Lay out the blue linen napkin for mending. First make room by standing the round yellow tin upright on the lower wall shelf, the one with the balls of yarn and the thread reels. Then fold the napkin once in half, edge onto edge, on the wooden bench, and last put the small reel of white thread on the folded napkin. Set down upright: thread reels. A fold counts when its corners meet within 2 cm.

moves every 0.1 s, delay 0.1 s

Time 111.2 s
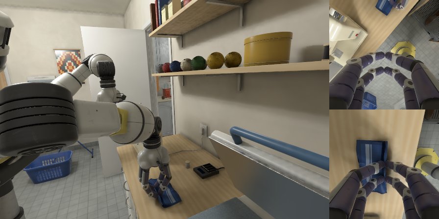C512 R482637431500600500409500458000t529490735i529514735m471512735r471489735e441514327 L422569483500600500455500411000t529513731i529492731m471490731r471510731e361469583

Lt500482491i500527485m500527485r500473485
Lt500488494i500519490m500519490r500481490
Lt500494497i500511495m500511495r500489495
Lt500500499i500502499m500502499r500498499
Lt500505502i500494503m500495502r500505502
Lt500505502r500505502
hold
Lt500490496i500514493m500514494r500486494
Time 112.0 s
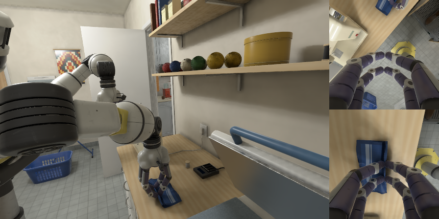C512 R482637431500600500409500458000t529490735i529514735m471512735r471489735e441514327 L422569483500600500455500411004t529517733i529487734m471486732r471514733e361469583

Lt500478490i500530484m500530485r500469485
Lt500474487i500536479m500536480r500464480
Lt500482491i500527485m500527485r500473485
Lt500488495i500519491m500519491r500481491
Lt500494497i500511495m500511495r500489495
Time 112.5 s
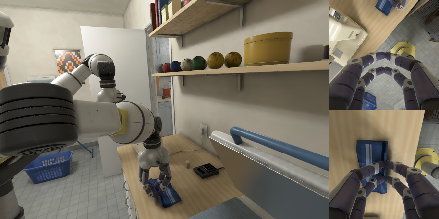C512 R482637431500600500409500458000t529490735i529514735m471512735r471489735e441514327 L422569483500600500455500411000t529512731i529492731m471490731r471510731e361469583

Lt500500499i500502499m500502499r500498499
Lt500505501i500494502m500495502r500505502
Lm500495502
Lt500503501
Lt500492497i500512495m500512495r500488495
Lt500480492i500529486m500529486r500471486
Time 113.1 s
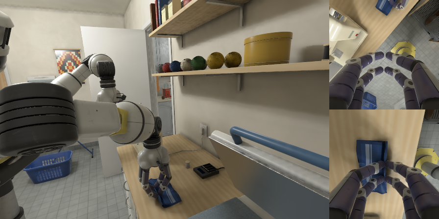C512 R482637431500600500409500458000t529490735i529514735m471512735r471489735e441514327 L422569483500600500455500411004t529517732i529487733m471485733r471514733e361469583

Lt500474487i500537479m500537479r500464479
Lt500481491i500527486m500528485r500472485
Lt500487494i500519491m500520490r500480490
Lt500493497i500511495m500512494r500489494
Lt500499499i500503499m500503498r500497498
Lt500505502i500495503m500495502r500505502
Lt500505501i500494502m500495502
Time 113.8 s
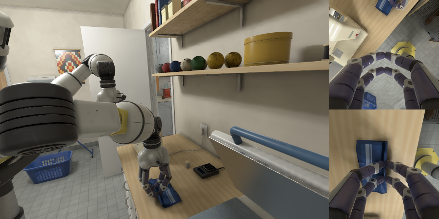C512 R482637431500600500409500458000t529490735i529514735m471512735r471489735e441514327 L422569483500600500455500411000t529514732i529491732m471488731r471511731e361469583

hold
Lt500490496i500513494m500514494r500486494
Lt500478491i500530485m500530485r500470485
Lt500474488i500536480m500536480r500464480
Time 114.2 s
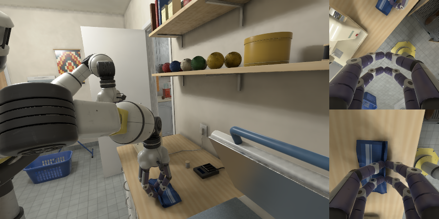C512 R482637431500600500409500458000t529490735i529514735m471512735r471489735e441514327 L422569483500600500455500411000t529513731i529492731m471489731r471510731e361469583

Lt500482491i500527485m500527485r500473485
Lt500488495i500519491m500519491r500481491
Lt500495497i500511495m500511495r500489495
Lt500501500i500502499m500502499r500498499
Lt500506502i500495502m500495502r500505502
Lr500505502
Lt500503501i500496502
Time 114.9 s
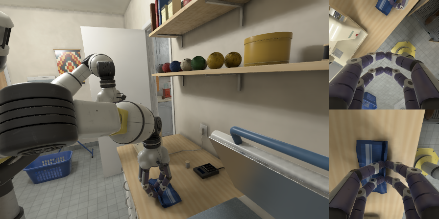C512 R482637431500600500409500458000t529490735i529514735m471512735r471489735e441514327 L422569483500600500455500411001t529516732i529490732m471487732r471512732e361469583

Lt500490496i500513494m500514494r500486494
Lt500478490i500530485m500530485r500469485
Lt500474487i500536479m500536480r500464479
Lt500481491i500527485m500527485r500473485
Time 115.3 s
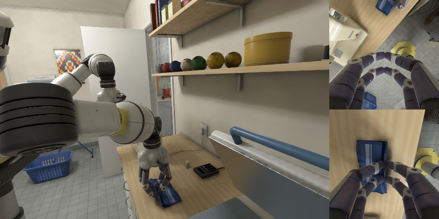C512 R482637431500600500409500458000t529490735i529514735m471512735r471489735e441514327 L422569483500600500455500411000t529512731i529492731m471490731r471510731e361469583

Lt500488494i500518490m500519490r500481490
Lt500494497i500510495m500511495r500489495
Lt500500499i500502499m500502499r500498499
Lt500505502i500494503m500495502r500505502
Lm500495502
Lt500503501
Lt500490496i500514494m500514494r500486494
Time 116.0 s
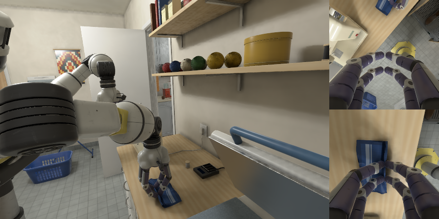C512 R482637431500600500409500458000t529490735i529514735m471512735r471489735e441514327 L422569483500600500455500411004t529517733i529487734m471485733r471514733e361469583

Lt500478490i500530484m500531485r500470485
Lt500474488i500536479m500536480r500464480
Lt500482491i500527485m500527485r500473485
Lt500488494i500519490m500519490r500481490
Lt500495497i500511495m500511495r500489495
Lt500500499i500503499m500502499r500498499
Lt500505502i500494502m500495502r500505502
Lt500505502m500495502
